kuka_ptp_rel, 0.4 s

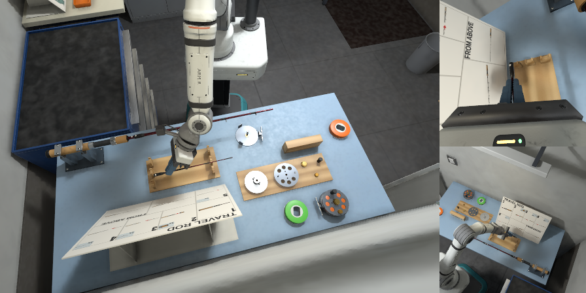R joints 4 32 118 -94 27 -15, 618 -143 100, 43 -49 -76, -90 -23 -36, 3. Torso joints 555. Base. Camera 870 23 866, -41 0 -91, -1 100 1

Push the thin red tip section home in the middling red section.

PTP_REL {A1 -11.18, A2 -8.53, A3 10.32, A4 1.78, A5 4.83, A6 9.64}
GRIP(0.0)
